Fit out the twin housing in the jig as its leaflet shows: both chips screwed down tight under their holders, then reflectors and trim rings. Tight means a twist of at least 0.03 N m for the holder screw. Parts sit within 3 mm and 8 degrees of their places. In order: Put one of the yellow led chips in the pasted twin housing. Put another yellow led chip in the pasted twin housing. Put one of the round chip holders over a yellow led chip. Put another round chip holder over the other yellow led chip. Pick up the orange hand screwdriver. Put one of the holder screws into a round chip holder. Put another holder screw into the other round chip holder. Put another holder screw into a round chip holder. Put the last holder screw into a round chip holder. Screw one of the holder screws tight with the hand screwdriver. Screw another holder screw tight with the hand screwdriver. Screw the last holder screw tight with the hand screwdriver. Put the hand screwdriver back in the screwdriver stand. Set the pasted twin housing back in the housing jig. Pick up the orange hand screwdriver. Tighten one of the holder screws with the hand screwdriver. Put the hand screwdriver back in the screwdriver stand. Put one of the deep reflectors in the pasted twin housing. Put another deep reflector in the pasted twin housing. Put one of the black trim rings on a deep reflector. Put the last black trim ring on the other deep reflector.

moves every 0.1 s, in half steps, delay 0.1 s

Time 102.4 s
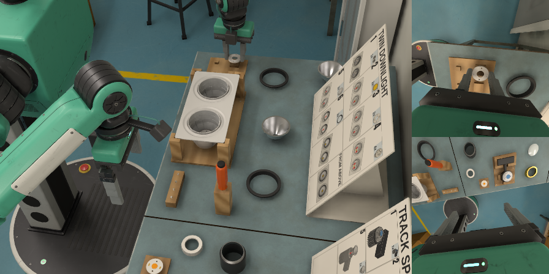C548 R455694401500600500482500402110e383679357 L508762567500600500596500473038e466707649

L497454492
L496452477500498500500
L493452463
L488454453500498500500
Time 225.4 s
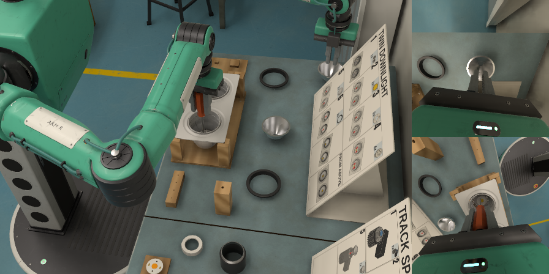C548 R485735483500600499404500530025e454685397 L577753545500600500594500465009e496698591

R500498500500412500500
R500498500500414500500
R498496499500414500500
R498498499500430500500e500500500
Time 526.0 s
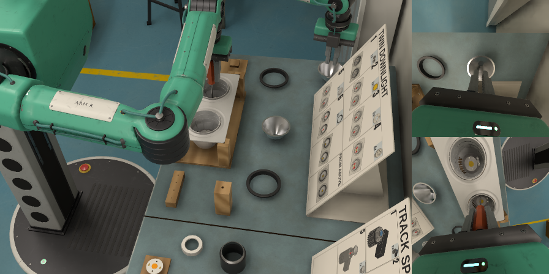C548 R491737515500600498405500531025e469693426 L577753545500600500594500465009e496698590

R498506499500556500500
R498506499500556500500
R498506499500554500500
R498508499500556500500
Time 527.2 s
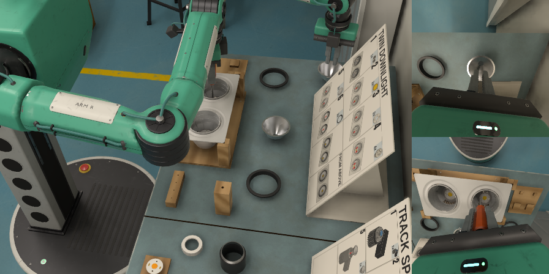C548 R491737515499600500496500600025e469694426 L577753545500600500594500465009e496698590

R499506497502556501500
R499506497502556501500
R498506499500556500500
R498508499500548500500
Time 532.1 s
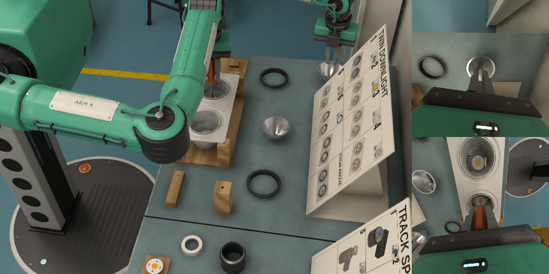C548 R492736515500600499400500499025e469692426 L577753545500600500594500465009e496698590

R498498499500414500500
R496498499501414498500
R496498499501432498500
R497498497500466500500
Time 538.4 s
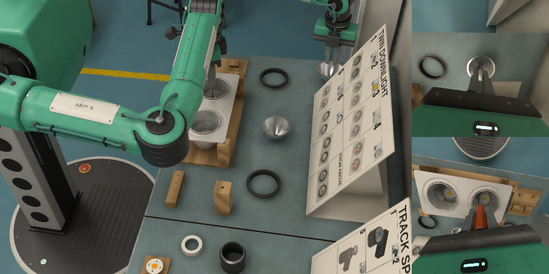C548 R491737515499600500487500599025e469694426 L577753545500600500594500465009e496698590

R498506499500520500500
R499506497502520501500
R501506496501518503500
R496506499500518500500
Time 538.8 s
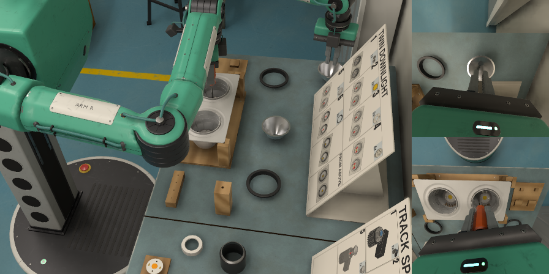C548 R491737515499600500500500600025e469695426 L577753545500600500594500465009e496698590

R498506499498518499500
R497506497500518500500
R500506500499520502500
R497506497500520500500
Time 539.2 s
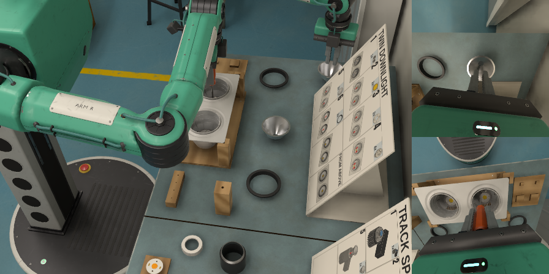C548 R491737515499600501513499599025e469695426 L577753545500600500594500465009e496698590

R497506497500518500500
R497506497500518500500
R498506499497520501500
R497506501497520501500
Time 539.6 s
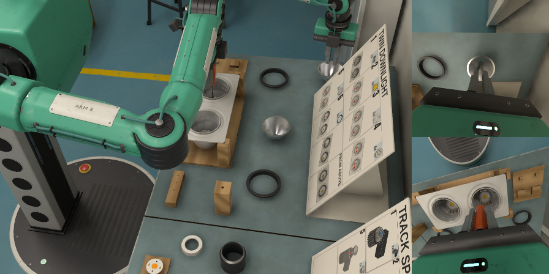C548 R491737515499600501526499597025e468695425 L577753545500600500594500465009e496698590

R498498499500496500500
hold
hold
hold
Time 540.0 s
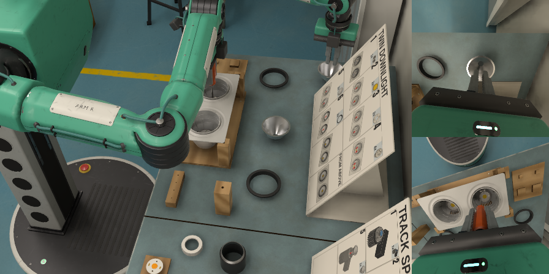C548 R491737515499600501528499596025e469695426 L578753545500600500594500465009e496698590

hold
hold
hold
hold
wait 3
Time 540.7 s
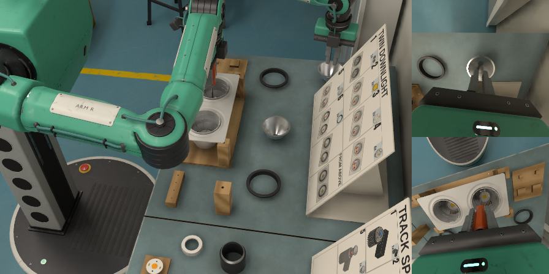C548 R491737515499600501528499596025e469695426 L577753545500600500594500465009e496698590

R498496499
R498492499
R498488499
R498484499
R496486499501494498500
R496490499501486498500
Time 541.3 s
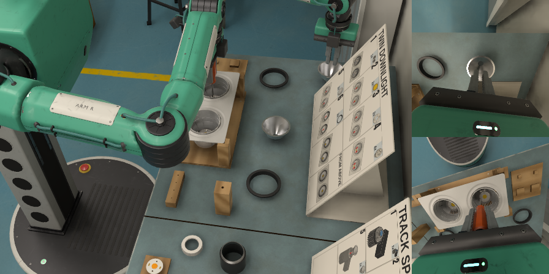C548 R491736515499600501527499596025e469694426 L578753545500600500594500465009e496698590

R498492499500482500500
R499496504500478500500
R500496504500476500500
R500496504500474500500
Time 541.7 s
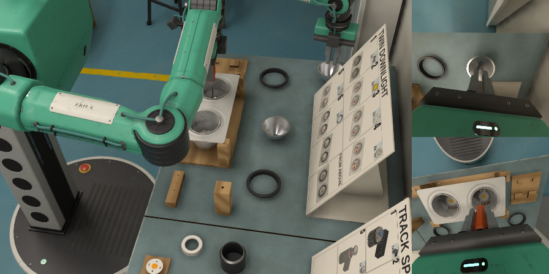C548 R491735516500600501513499599025e469693426 L578753545500600500594500465009e496698590

R499494504500470500500
R498494506500468500500
R498496506501466498500
R498498506501466498500
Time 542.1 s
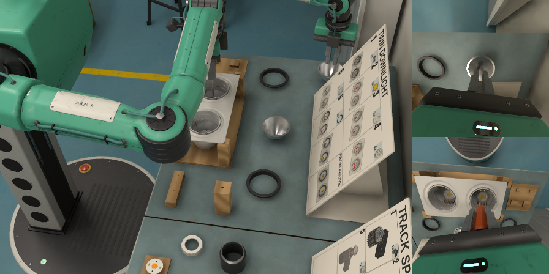C548 R492734517499600501491499600025e469693427 L577753545500600500594500465009e496698590

R500500506500464500500
R499500508500464500500
R500498506501464498500
R500498506501464498500
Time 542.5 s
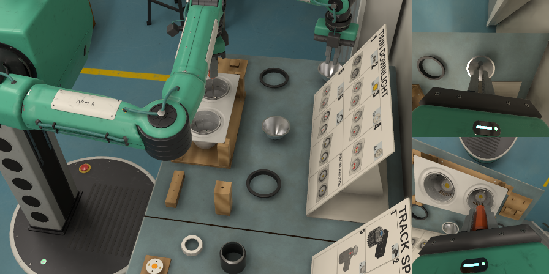C548 R492734519499600501465499594025e470693429 L578753545500600500594500465009e496698590

R500500506500464500500
R500500506500464500500
R498498506501466498500
R497498507501468498500
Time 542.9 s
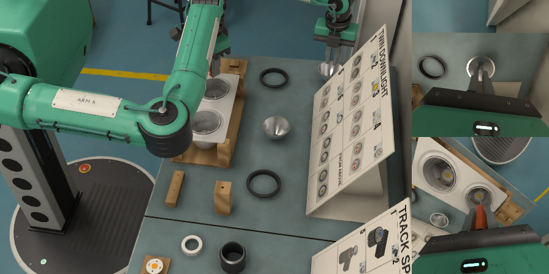C548 R493734520499600501442499581025e470692430 L578753545500600500594500465009e496698590

R499498508500470500500
R500500506500470500500
R499500504500474500500
R499500502500478500500
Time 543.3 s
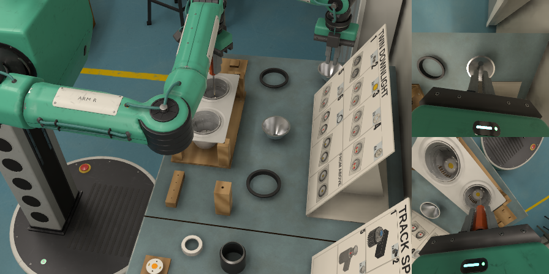C548 R493735522499600501425499566025e471692432 L578753545500600500594500465009e496698590

R497498501501480498500
R497498501501484498500
R497498501
R497498501500498500500
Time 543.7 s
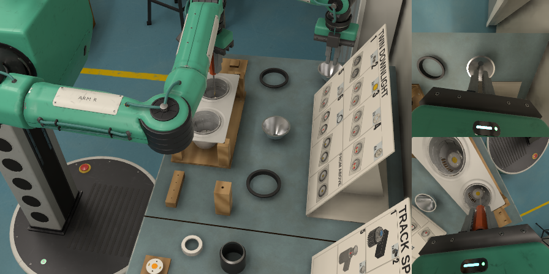C548 R493735522500600501417500556025e471692432 L577753545500600500594500465009e496698590

R498498499
hold
hold
hold
R499498497
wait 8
R498496499
hold
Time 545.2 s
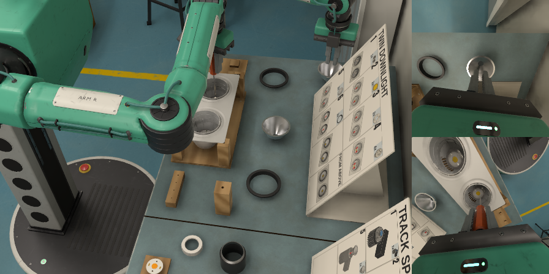C548 R493735522500600501417500556025e471692433 L578753545500600500594500465009e496698590

hold
R496496499
hold
hold
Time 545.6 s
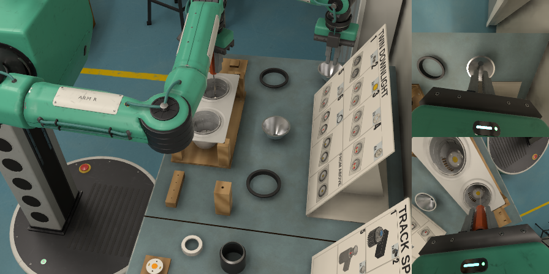C548 R493734522500600501417500556025e471692433 L578753545500600500594500465009e496698590

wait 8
R498500499
R498502499
hold
R496502499
hold
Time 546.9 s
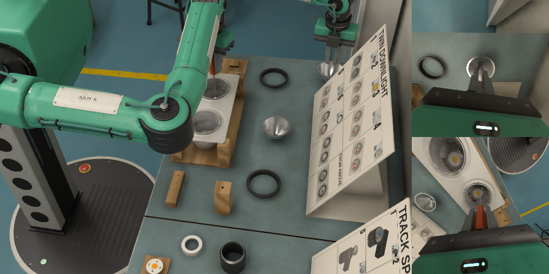C548 R493735522500600501417500556025e471692433 L578753545500600500594500465009e496698590

R498502499
hold
R498502499
hold
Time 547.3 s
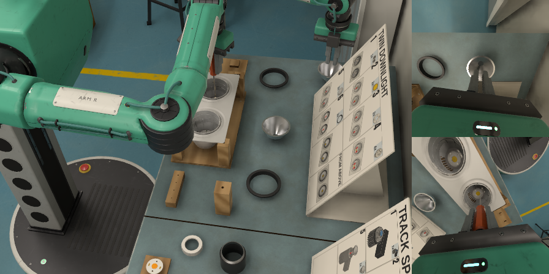C548 R493736522500600501417500556025e471692433 L578753545500600500594500465009e496698590

R497502497
hold
R496502499
R498502499
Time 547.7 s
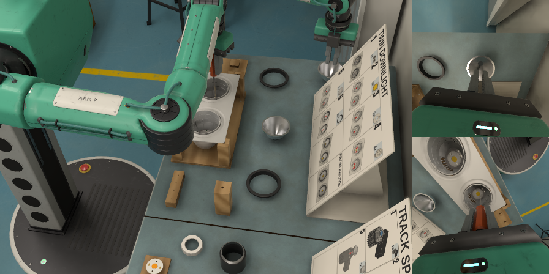C548 R493736522500600501417500556025e471693432 L578753545500600500594500465009e496698590

hold
hold
R498498499
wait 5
R498500499
R498502499
R498504499
hold
hold
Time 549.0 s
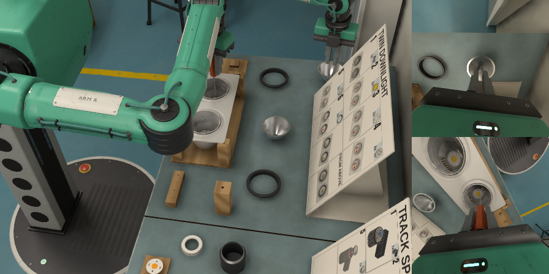C548 R493736522500600500417500556025e471693433 L577753545500600500594500465009e496698590

R498502499
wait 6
R497502497
hold
hold
hold
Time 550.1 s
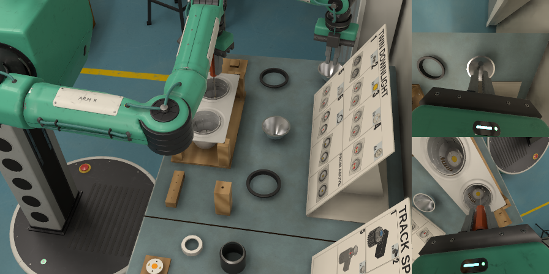C548 R493736522500600501417500556025e471693432 L577753545500600500594500465009e496698590

hold
hold
R498502499
hold
hold
R499502497
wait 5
R496502499
hold
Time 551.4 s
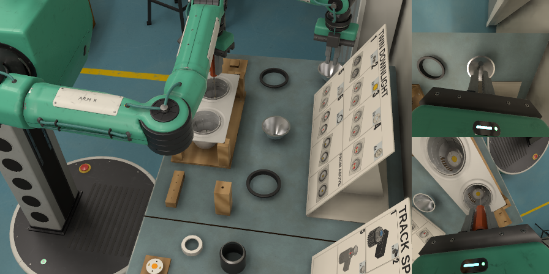C548 R493736522500600501417499556025e471693432 L577753545500600500594500465009e496698590

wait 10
R498504499
hold
hold
R498498499
R500496500499500502500
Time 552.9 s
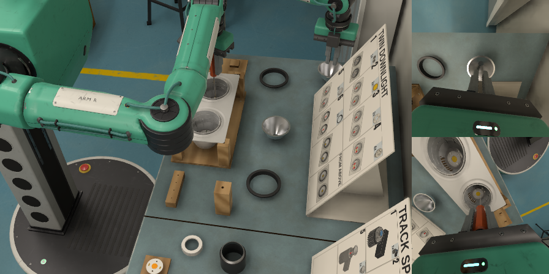C548 R493736522500600501417500556025e471693433 L577753545500600500594500465009e496698590

R498494499
R497492501497500501500
R497492501497500501500
hold
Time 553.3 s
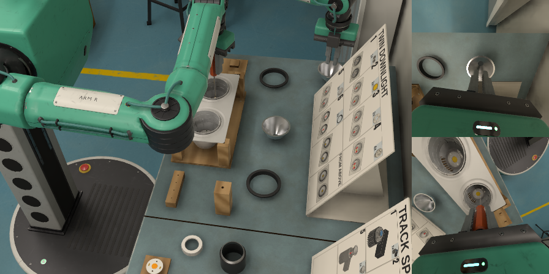C548 R493736522499600500417499556025e471692433 L578753545500600500594500465009e496698590

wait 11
R499498497
hold
hold
R498498499
hold
hold
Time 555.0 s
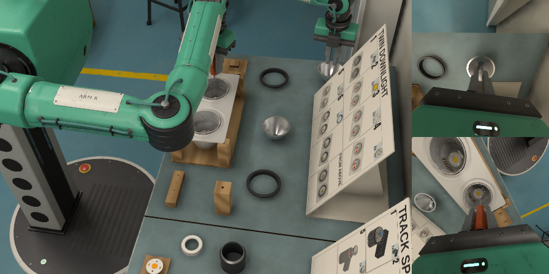C548 R493735523498600499417499556025e471692434 L578753545500600500594500465009e496698590

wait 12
R498494499
R498492499
R496492499
R497494497
